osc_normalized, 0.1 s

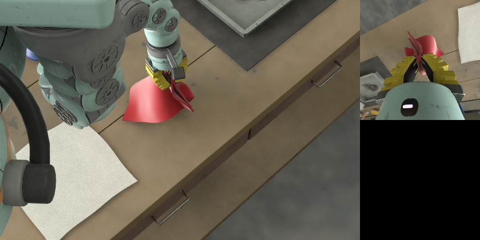R 344 264 184, 9 -10 -99, -84 -54 -2, 5. Camera 409 -477 1259, -3 51 -86, 100 4 -1

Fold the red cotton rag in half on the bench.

[0.008, -0.016, 0.106, -0.016, -0.017, 0.000, 0.86]
